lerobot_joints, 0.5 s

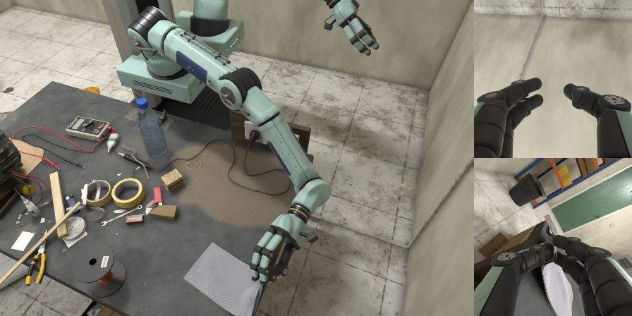R joints 18 84 -24 42 120 -87 6, 662 -740 449, -16 -97 -18, -52 -7 85, 0, tips 0 -10 177, 15 8 178, -15 7 179. L joints -50 41 -44 114 147 21 135, 737 52 673, 78 -24 -58, 8 96 -28, 34, tips 0 29 177, 15 -27 178, -15 -28 178. Torso joints 135. Camera 776 -1067 1305, -30 59 -75, 91 41 -4
{"right_j1.pos": 18.0, "right_j2.pos": 83.5, "right_j3.pos": -23.6, "right_j4.pos": 41.8, "right_j5.pos": 120.0, "right_j6.pos": -86.9, "right_j7.pos": 6.3, "right_grip.pos": 0, "right_thumb_x.pos": 0.0, "right_thumb_y.pos": -10.2, "right_thumb_z.pos": 177.1, "right_index_x.pos": 15.2, "right_index_y.pos": 7.9, "right_index_z.pos": 178.4, "right_middle_x.pos": -15.2, "right_middle_y.pos": 7.3, "right_middle_z.pos": 178.7, "left_j1.pos": -49.6, "left_j2.pos": 40.5, "left_j3.pos": -44.3, "left_j4.pos": 113.7, "left_j5.pos": 146.5, "left_j6.pos": 20.9, "left_j7.pos": 134.8, "left_grip.pos": 22, "left_thumb_x.pos": 0.0, "left_thumb_y.pos": 28.9, "left_thumb_z.pos": 176.7, "left_index_x.pos": 15.2, "left_index_y.pos": -27.5, "left_index_z.pos": 177.9, "left_middle_x.pos": -15.2, "left_middle_y.pos": -27.8, "left_middle_z.pos": 177.7, "t1.pos": 135.3}

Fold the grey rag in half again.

{"right_j1.pos": 13.0, "right_j2.pos": 81.4, "right_j3.pos": -32.2, "right_j4.pos": 52.7, "right_j5.pos": 122.4, "right_j6.pos": -89.2, "right_j7.pos": 44.4, "right_grip.pos": 0, "right_thumb_x.pos": 0.0, "right_thumb_y.pos": 20.9, "right_thumb_z.pos": 159.1, "right_index_x.pos": 15.2, "right_index_y.pos": -16.2, "right_index_z.pos": 166.4, "right_middle_x.pos": -15.2, "right_middle_y.pos": -18.0, "right_middle_z.pos": 165.6, "left_j1.pos": -49.6, "left_j2.pos": 40.7, "left_j3.pos": -44.3, "left_j4.pos": 113.7, "left_j5.pos": 146.5, "left_j6.pos": 21.0, "left_j7.pos": 134.8, "left_grip.pos": 22, "left_thumb_x.pos": 0.0, "left_thumb_y.pos": 29.7, "left_thumb_z.pos": 176.7, "left_index_x.pos": 15.2, "left_index_y.pos": -28.0, "left_index_z.pos": 177.7, "left_middle_x.pos": -15.2, "left_middle_y.pos": -28.1, "left_middle_z.pos": 177.8, "t1.pos": 136.3}
